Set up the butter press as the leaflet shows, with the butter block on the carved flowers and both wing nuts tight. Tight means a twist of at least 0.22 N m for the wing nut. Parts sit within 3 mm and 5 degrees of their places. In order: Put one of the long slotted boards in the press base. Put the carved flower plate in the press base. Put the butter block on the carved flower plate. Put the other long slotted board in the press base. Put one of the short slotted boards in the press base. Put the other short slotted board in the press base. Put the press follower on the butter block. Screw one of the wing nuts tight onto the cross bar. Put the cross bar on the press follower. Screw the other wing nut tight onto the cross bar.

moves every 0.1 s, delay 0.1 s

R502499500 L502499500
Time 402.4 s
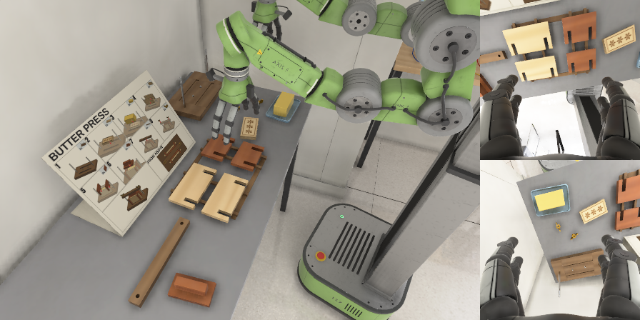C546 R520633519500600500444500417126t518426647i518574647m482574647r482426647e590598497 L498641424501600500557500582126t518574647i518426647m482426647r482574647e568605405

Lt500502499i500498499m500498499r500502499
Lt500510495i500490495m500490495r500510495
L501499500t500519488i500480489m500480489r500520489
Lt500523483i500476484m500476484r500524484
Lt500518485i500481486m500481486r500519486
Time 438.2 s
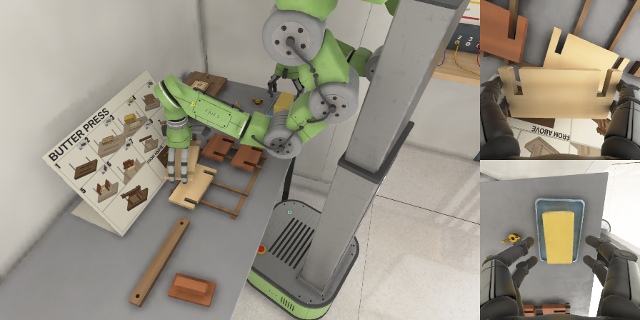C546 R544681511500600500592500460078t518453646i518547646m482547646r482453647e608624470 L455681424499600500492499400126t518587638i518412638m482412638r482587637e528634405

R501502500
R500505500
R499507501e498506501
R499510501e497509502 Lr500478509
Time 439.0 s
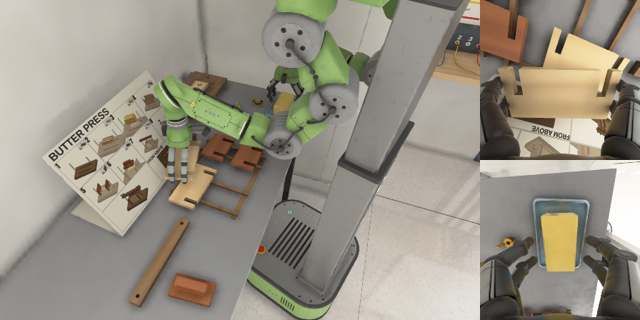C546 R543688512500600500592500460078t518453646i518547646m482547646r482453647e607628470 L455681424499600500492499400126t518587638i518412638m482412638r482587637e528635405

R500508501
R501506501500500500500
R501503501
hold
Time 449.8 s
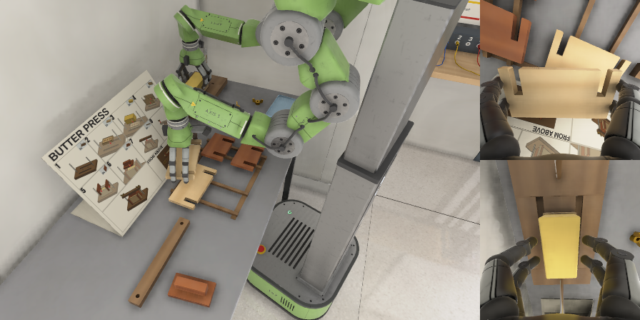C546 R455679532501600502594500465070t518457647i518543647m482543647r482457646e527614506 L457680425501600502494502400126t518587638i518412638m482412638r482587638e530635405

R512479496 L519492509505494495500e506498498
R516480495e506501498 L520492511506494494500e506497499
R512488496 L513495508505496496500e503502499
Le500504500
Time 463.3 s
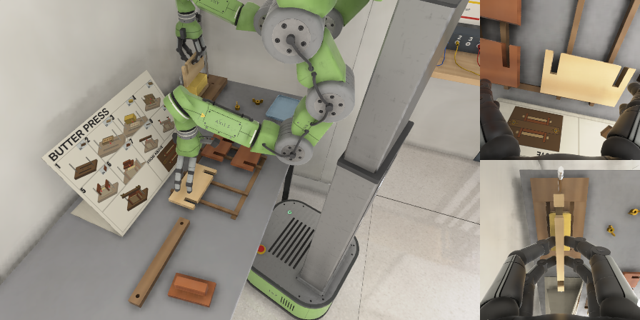C546 R453655534502600501594498466005t518490645i518511646m482510645r482489646e522603508 L462687421501600502475502403126t518601627i518397629m482398629r482602629e536640404

R486501505 L499507484499508502500
R489501504 L500506484500507501500
R492502503 L501505485500505500500
R495502502 L501504488499504500500
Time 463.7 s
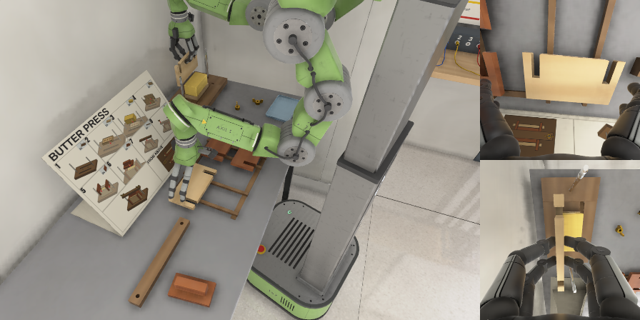C546 R446656536502600501594499466005t518490645i518511646m482510645r482489646e518599510 L461690415500600501464501407126t518601627i518397629m482398629r482602629e537641404

R498502501 L501502492499503501500
R501502500 L501501495500502501500
L501500497500501500500
hold
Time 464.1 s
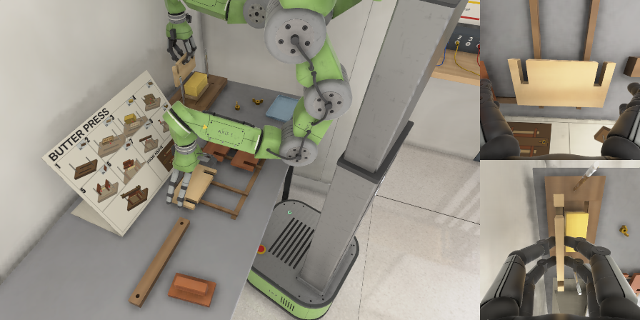C546 R445658537502600501594499466005t518490645i518511646m482510645r482489646e517599510 L461692412499600501460501408126t518601627i518397629m482398629r482602629e538642405

hold
hold
R502500500 Lt500495505i500506504m500506504r500494504
R502502500 L502500500
R503504500 L502502500t500495504m500506504r500494504
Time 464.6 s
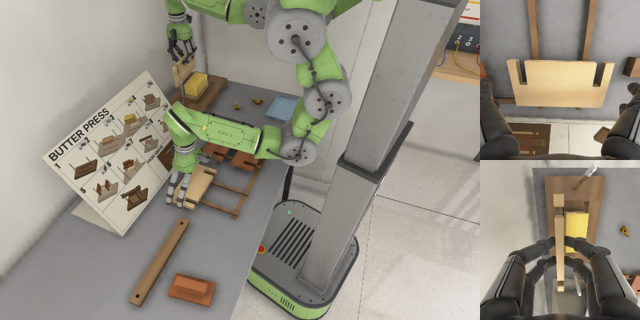C546 R445658537501600501594499466005t518490645i518511646m482510645r482489646e517599510 L461692412500600501460501408126t518598630i518400631m482401631r482599631e538642405

R503506499500501500500 L502504499t500496503i500504502m500504502r500496502
R503510499 L502505499t500495503i500502501m500503502r500497502
R503512499 L503506499t500492505i500507505m500508505r500492505
R503512499 L503506499t500499500i500500499m500501500r500499500
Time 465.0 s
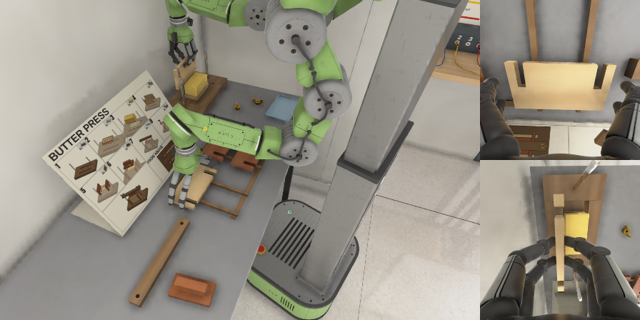C546 R446662536502600501594499465005t518490645i518511646m482510645r482489646e518601510 L462694411500600501460501408126t518592634i518405634m482407634r482594634e539642405

R504512499 L502506499499501501500t500502499i500500499m500499499r500501499
R504511499 L502505499t500504498
R503509499 L502503500t500502499
R502506500 L502502500
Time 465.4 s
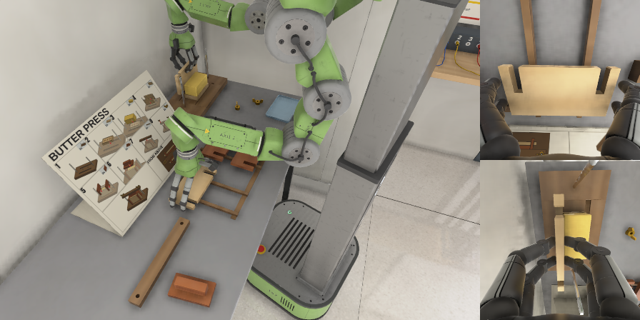C546 R447667536502600501594499465005t518490645i518511646m482510645r482489646e519604509 L462696411499600500459500409126t518593634i518407634m482407634r482593634e540642405

R502503500 Li500499500
hold
hold
Rt500529481i500457467r500539473
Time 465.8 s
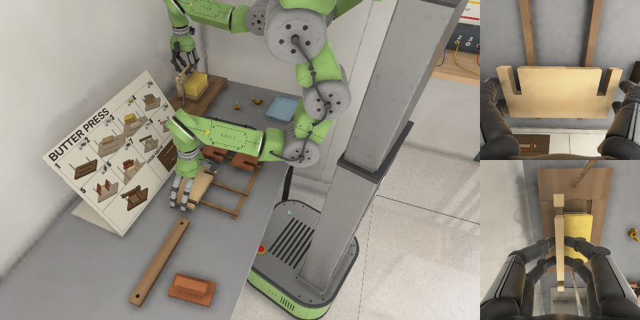C546 R447669536501600501594499465005t518490645i518511646m482510645r482489646e519604509 L462697411499600500459500409126t518593633i518406634m482407634r482593634e540642405

L501500500
R501499500 Lt500497502i500502501m500503502r500497502
Lt500495504i500504502m500505503r500495503
R501500501 Li500504502r500495503
R501502501 Lt500496503i500504503r500495504
R501504501 Lt500496503i500505504m500499500r500501500
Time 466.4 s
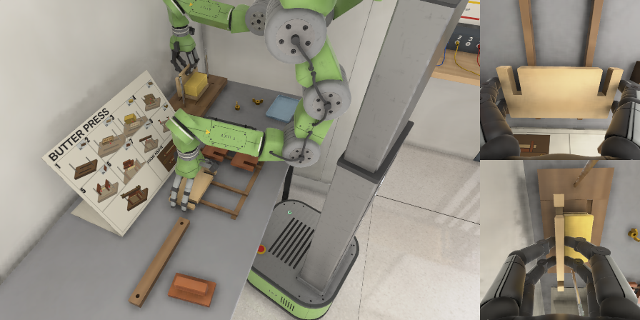C546 R447669536501600501594499465005t518490645i518511646m482510645r482489646e518604509 L462697411499600500459500409126t518589637i518409635m482410636r482590636e540643405

R502505500 Lt500498501i500504502m500504502r500497502
R501504500 Lt500493503i500513506m500514507r500487506
R501504500 Lt500486506i500522509m500524510r500476509
R501504500 Lt500484507i500525510m500526510r500474510
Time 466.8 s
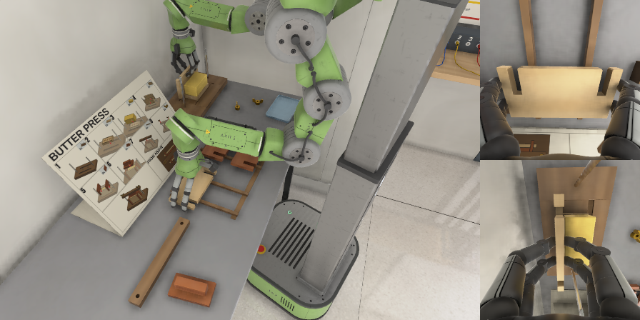C546 R447672537501600501594499465005t518490645i518511646m482510645r482489646e518604510 L462697411499600500459500409126t518587638i518411637m482411637r482588637e540642405

R502503500
R501501500
hold
hold
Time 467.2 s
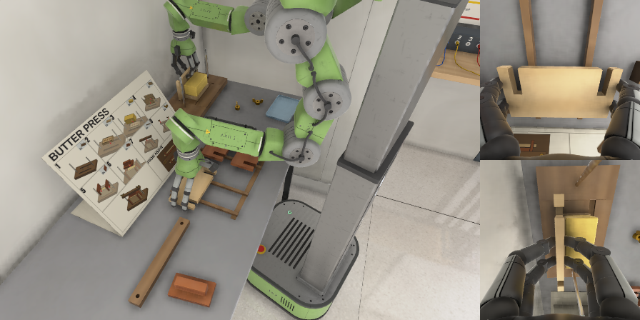C546 R447673537501600501594499465005t518490645i518511646m482510645r482489646e518604510 L462697411499600500459500409126t518586638i518412637m482412637r482587638e540642405

hold
R502499499
R502500499
R502501499
hold
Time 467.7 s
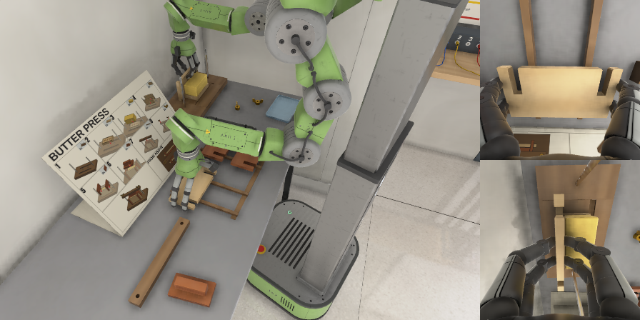C546 R447674537501600501594499465005t518490645i518511646m482510645r482489646e518604510 L462697411499600500459500409126t518586638i518412637m482412637r482587638e540642405

R502501499
R502501499
R501502500
R501501500
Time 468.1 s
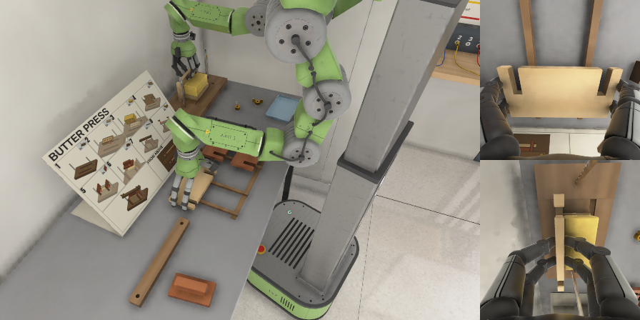C546 R447675536501600501594499465005t518490645i518511646m482510645r482489646e518605510 L462697411499600500459500409126t518586638i518412637m482412637r482587638e540642405

R501501500
R502501500
R502501500
hold
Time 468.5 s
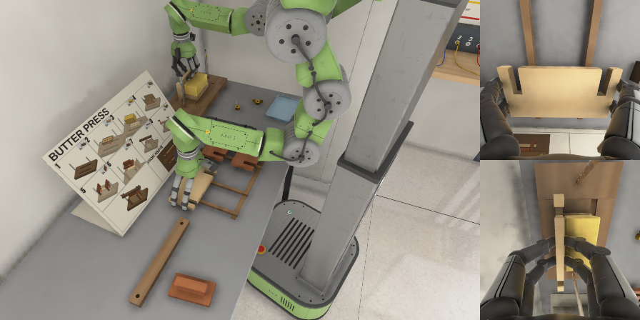C546 R447675536501600501594499465005t518490645i518510646m482510645r482489646e518605510 L462697411499600500459500409126t518586638i518412637m482412637r482587638e540642405

R501501500
hold
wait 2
R502500500
R502499500t500523487i500465477m500468481r500531482
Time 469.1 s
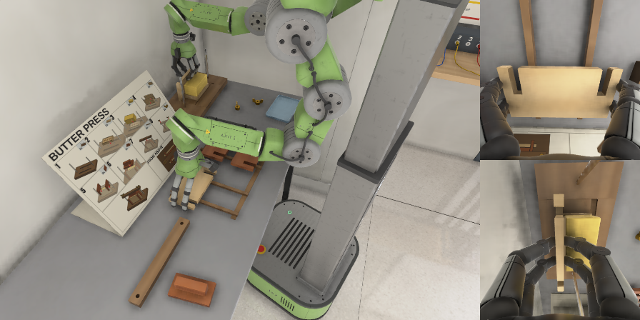C546 R447675536501600501594499465005t518490645i518510646m482510645r482489646e518604510 L462697411499600500459500409126t518586638i518412637m482412637r482587638e540643405

Rt500508496i500486494m500488495r500512495
R501499500t500499500i500500501m500500501r500500501 Li500523509m500525510r500476509
Rt500499500i500501500m500501500r500499500
Rt500499500i500502500m500502500r500499500
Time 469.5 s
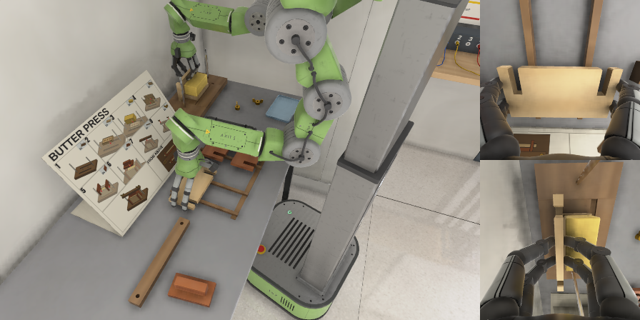C546 R447675537501600501594499465009t518487646i518512646m482511646r482487647e518604510 L462697411499600500459500409126t518586638i518412637m482412637r482587638e540642405

Rt500499499i500502499m500502499r500499499
Rt500498499i500503499m500503499r500499499
Rm500503500r500499499
Rt500499500i500502500
Rt500501500
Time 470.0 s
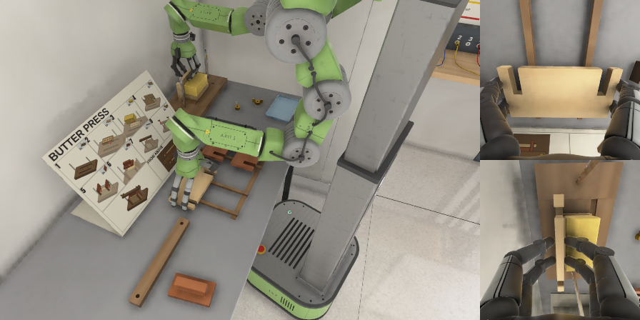C546 R447675537501600501594499465015t518485645i518515645m482514645r482485646e518604510 L462697411499600500459500409126t518586638i518412637m482412637r482587638e540642405

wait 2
R501498499i500500501 L501499500
R501497499 L501497500
R502494500t500499500i500501500r500499500 L501494500
R502491500t500498501i500501500m500501501r500498501 L501491501500499500500
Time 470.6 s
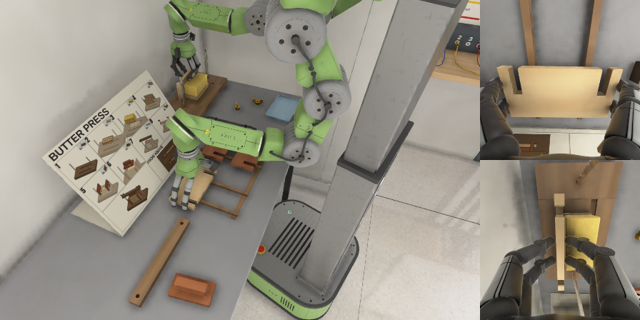C546 R446674536502600501594499465014t518486645i518515646m482515645r482485646e518605510 L462696411499600500460500409126t518586638i518412637m482412637r482587638e540642405

R502488500m500502501 L501488504501498499500
R502486500t500495501i500504501m500505501r500495501 L501487508503497498500
R504485499t500491500i500509500m500509500r500491500 L500485512504495497500
R507485498t500492500i500508500 L500484516505493495500
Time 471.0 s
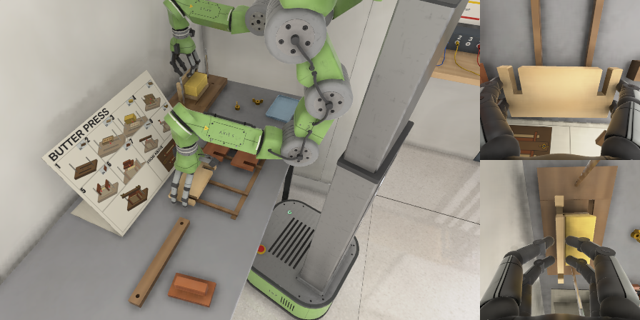C546 R447669536501600501594499465020t518482646i518518646m482518646r482482647e519604509 L462691413501600503463503407126t518586638i518412637m482412637r482587638e537641405

R514487496m500505500r500495500 L501485520507492494500
R520489494 L501486523508490494500
R527490491 L502487525508489493500
R532490488 L503488526508489492500
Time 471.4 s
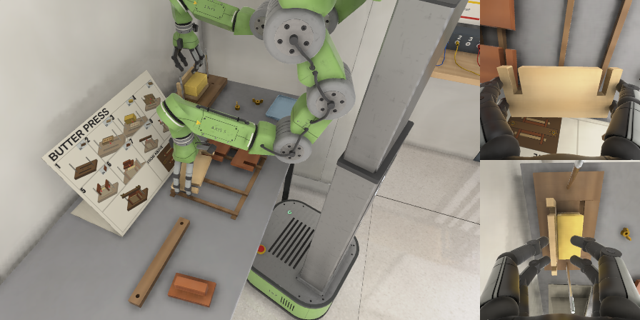C546 R452664534501600501594500465033t518475646i518525646m482525646r482475647e526610507 L463686422509599513476514404126t518586638i518412637m482412637r482587638e532637405

R533491487499498500500 L505491525508489492500
R529493486498495500500 L507493524507489492500i500521509m500526510
R525494486497493500500 L508494524506489492500e495497500
R521494486497490501500 L509496524506489492500
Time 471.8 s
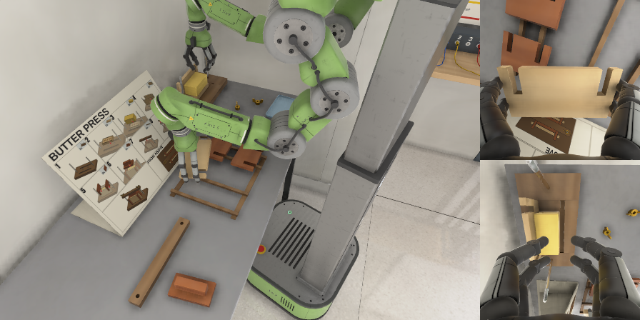C546 R465661528499600500595501470034t518475646i518525646m482525646r482475647e537616502 L465682433517595525495526404126t518586638i518412637m482412637r482587638e529634405

R516493486496487502500 L509497523506489492500
R513493486496486503500 L510496523506489491500
R512493486496485503500 L511495522505489491500
R513494486496485503500 L511495521505489491500
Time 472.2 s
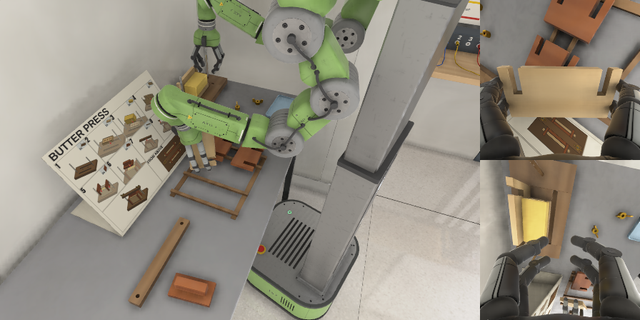C546 R471658522495600495599504488034t518475646i518525646m482525646r482475647e544617500 L469681444524590535514532406126t518586638i518412637m482412637r482587638e529633405

R513494487496485504500 L510494522505490490500
R513493487496485505500 L510494522505490490500
R511492487496485505500 L510493522505490490500
R511492486496485504500 L510493522504490489500
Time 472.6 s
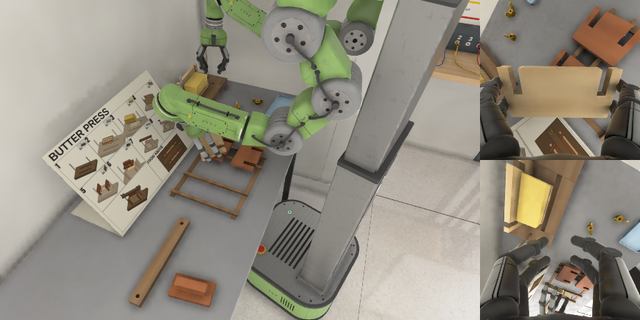C546 R476655517491599488599511510034t518475646i518525646m482525646r482475647e550618498 L474679453531584545533534412126t518586638i518412637m482412637r482587638e529631405

R511492486497485505500 L509493521504490489500
R512492487497485505500 L508491520504491489500
R512491487497485506500 L509490520504491489500
R512491486497485506500 L510490520504491488500
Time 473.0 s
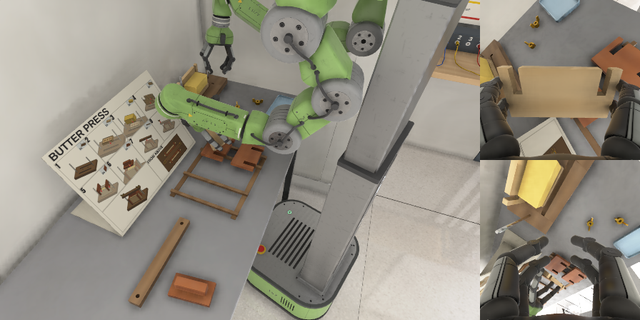C546 R480652511486597482593519530034t518475646i518525646m482525646r482475647e556618496 L478675463537576553551531420126t518586638i518412637m482412637r482587638e527630405

R512491486498485506500 L509490520504491488500
R513491486498486506500 L508489519503492488500
R512491487497486506500 L508489519503492488500
R511490487497485507500 L508489519503492487500e497501501
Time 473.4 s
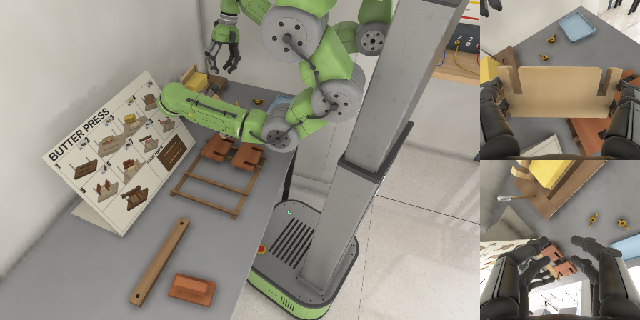C546 R485648505482595475583528549034t518475646i518525646m482525646r482475647e562618494 L482671472543566561565524428126t518586638i518412637m482412637r482587638e526629406

R511490487498486507500 L507489517503493487500e497502501
R512491487499486507500 L506488517503493487500
R511491487499486508500 L506488516502493488500
R511491487498487507500 L506489514502494488500
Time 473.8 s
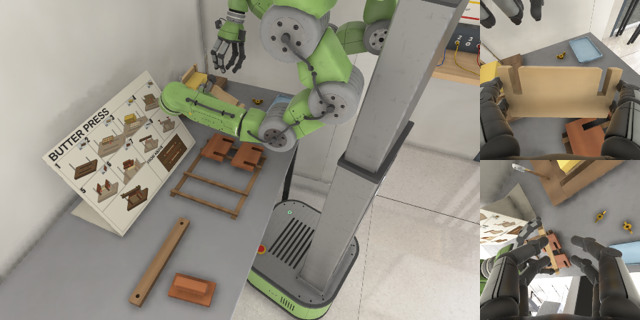C546 R489644499478592469567538564034t518475646i518525646m482525646r482475647e568619492 L485666480548555568576512437126t518586638i518412637m482412637r482587638e525629406

R510491490498489506500 L506490512502495490500
R508493492499491505500 L504492511502496492500
R505496494499494503500 L503495508501497494500
R503498496499496502500 L502497504
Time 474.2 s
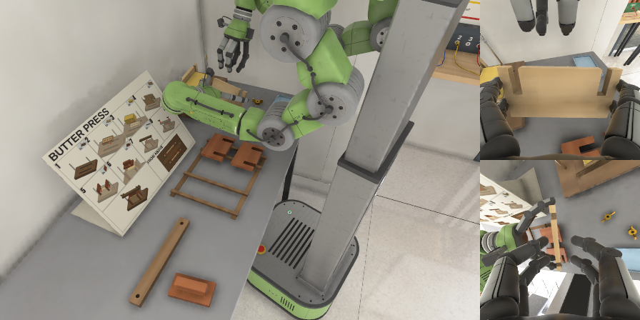C546 R493641495474590464553544573034t518475646i518525646m482525646r482475647e571618491 L487662485550547573582502442126t518586638i518412637m482412637r482587638e524629407

R502499498 L501498501501499499500
L501499500
hold
hold
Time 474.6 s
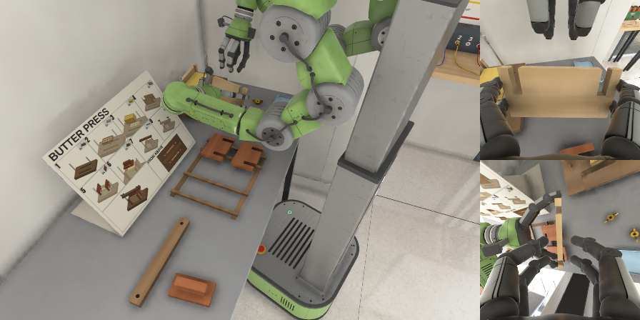C546 R493640495474589463551545574034t518475646i518525646m482525646r482475647e572618490 L487662486550546574582501443126t518586638i518412637m482412637r482587638e525629406

R501501499t500504500i500496500m500496500r500504500
R500503498t500507498i500489497m500489497r500512497
R499506497t500500501i500499500m500499500r500502500
R498508496t500503500i500496499m500495499r500505499
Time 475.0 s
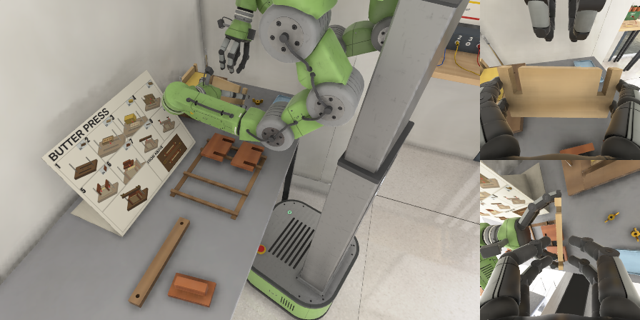C546 R493642494474589463551545573023t518480645i518518645m482518645r482482645e572619490 L487662486550546574582501443126t518586638i518412637m482412637r482587638e525629406

R498510494t500512497i500484495m500484495r500516494
R498512494t500502500i500498500m500498500r500502500
R498514493t500496501i500505502m500506502r500494502
R497514493501499500500
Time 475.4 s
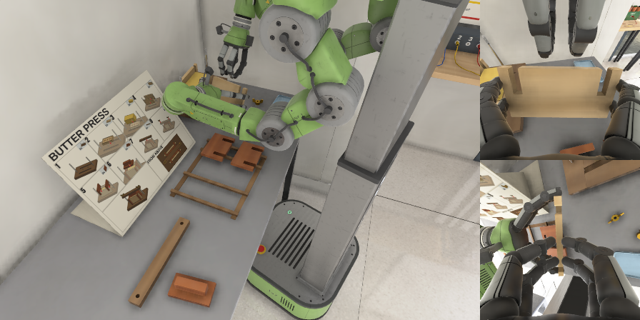C546 R491647492475589463551545573016t518483646i518515645m482515645r482486645e572623490 L487662486550546574582501443126t518586638i518412637m482412637r482587638e525629406

R498511494r500493502
R498509495i500503501
R499506496
R499504498
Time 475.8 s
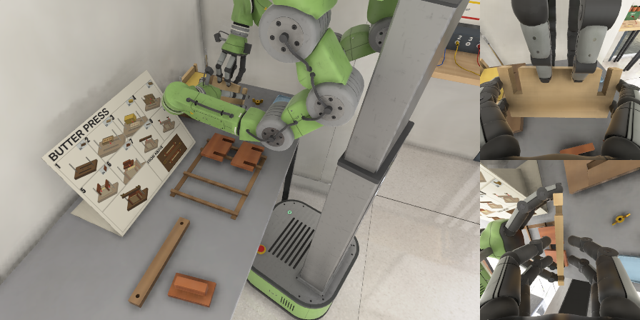C546 R490651489475590463550544574026t518479646i518521647m482521646r482479647e572625489 L487662486550546574582501443126t518586638i518412637m482412637r482587638e525629406

hold
hold
hold
Rt500504500i500495500m500495500r500506500 Li500520508m500527510
hold
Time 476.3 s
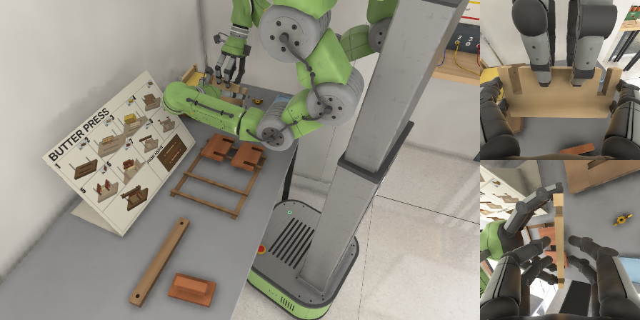C546 R490652489475590463550544574025t518480646i518520647m482520647r482480647e572625489 L487662486550546574582501443126t518586638i518412637m482412637r482587638e525629406

Rt500504500i500494500m500495500r500506500
Rt500504500i500494500m500495500r500506500
Rt500504500i500495500m500495500r500506500
Rt500504500i500494500m500495500r500506500
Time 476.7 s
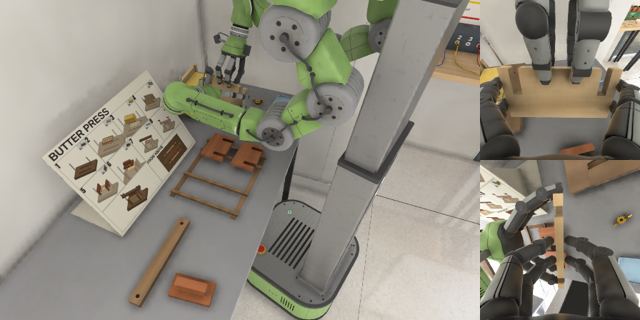C546 R490652489475590463550544574012t518485646i518513647m482514647r482487647e572625489 L487662486550546574582501443126t518586638i518412637m482412637r482587638e525629406

Rt500504500i500497500m500495500r500501499
Rt500504500i500499499m500500499
R501500499t500506498i500489495m500490496r500513495
Rt500517491i500471484m500473485r500530484
Rt500528482i500458471m500459472r500542471
Rt500530480i500456467m500457468r500544467
hold
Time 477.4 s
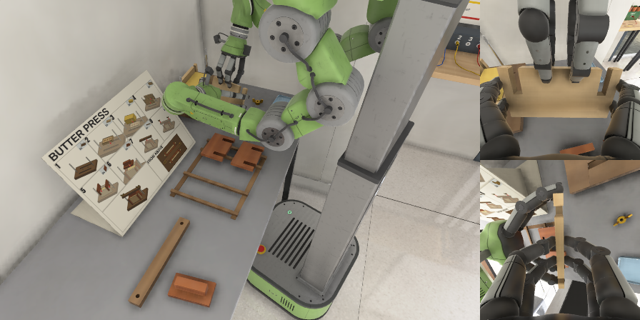C546 R490652489475590463550544574005t518490645i518511646m482511646r482490646e572625489 L488662486550546574582501443126t518586638i518412637m482412637r482587638e525629406

Rt500528482r500543468
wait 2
Lt500493504i500510505m500513507r500488506
Lt500499500i500500501m500500501r500500501
Lt500501499i500499499m500499499r500501499
Lt500501499i500499499m500499499r500501499
Lt500502499i500498499m500499499r500502499
Lt500503498i500497499m500497499r500503499
Lt500511491i500490494m500489494r500510494
Lt500511491i500490494m500489494r500510493
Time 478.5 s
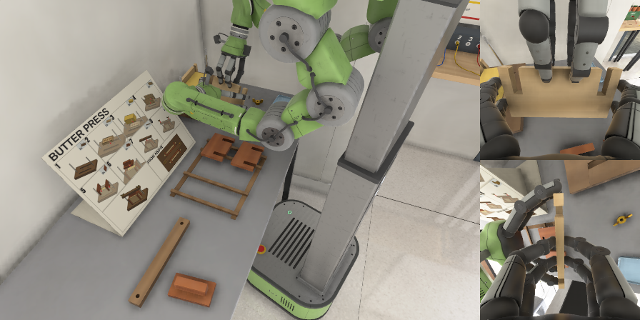C546 R490652489475590463550544574005t518490645i518511646m482511646r482490646e572625489 L487662486550546574582501443126t518591635i518407635m482408635r482592635e525629406

Lr500508494
Lm500498498r500504497
Lm500500499
Lr500503498
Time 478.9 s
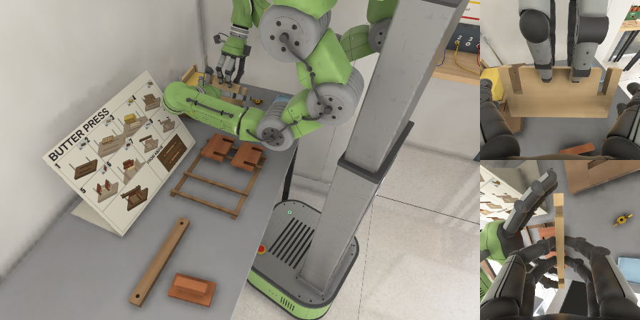C546 R490652489475590463550544574005t518490645i518511646m482511646r482490646e572625489 L487662486550546574582501443126t518600627i518398629m482399630r482600630e525629406

Lm500499499
hold
hold
R502499502 L501499499
R503499504 L500498497
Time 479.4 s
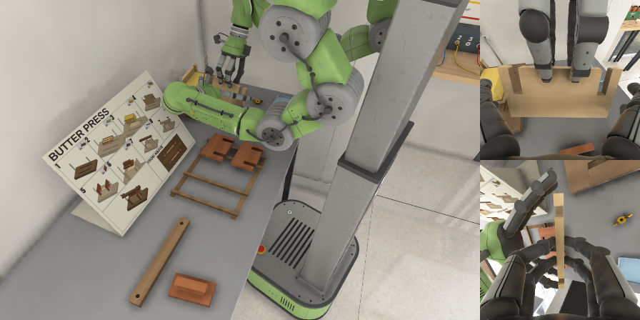C546 R490652490475590463550544574005t518490645i518511646m482511646r482490646e572625489 L487662486550546574582501443126t518601627i518398629m482398629r482603628e525629406

R505499509 L498496495
R506499513 L497494493
R507499518500501500500 L496493491
R507500521 L494492490t500497502i500503502m500503502r500497502
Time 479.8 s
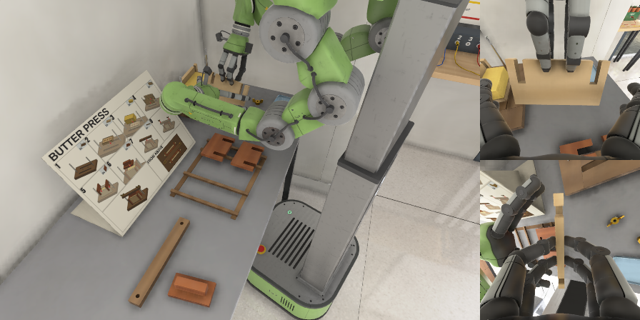C546 R492652495475590463550545574005t518490645i518511646m482511646r482490646e573624490 L486660483550546574583501444126t518601627i518398629m482398629r482603628e525628406

R503499524502502499500 L494493489499501501500t500491508i500509506m500510506r500490506
R498499525503504498500 L495495489499502502500t500488510i500513508m500513508r500487508
R494499525504506497500 L496498490499503505500t500488510i500512508m500513508r500487508
R491500523505508496500r500543470 L497501490499504508500t500488509i500510507m500512508r500488508
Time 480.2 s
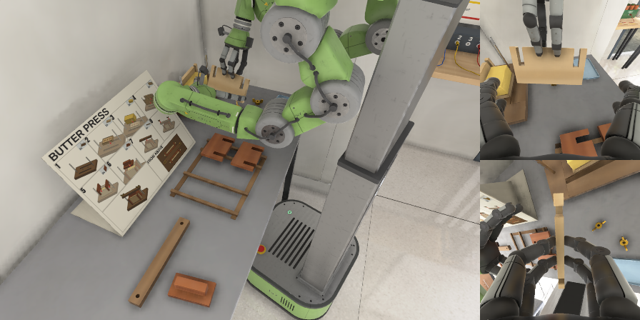C546 R491652506475591467556541572005t518490645i518511646m482511646r482490646e570622493 L483658479550548572581504442126t518589637i518410636m482410636r482590636e523627407

R488499521505510496500 L499505491498505511500t500488508i500511507m500512508r500488508
R488499518505511495500 L500508491497506513500t500489507i500514508m500511507r500489507
R490500516504511495500 L501510492497507513500t500494503i500509505m500507504
R492500513503512495500 L501511492497508514500t500498500i500508503m500506502r500494502
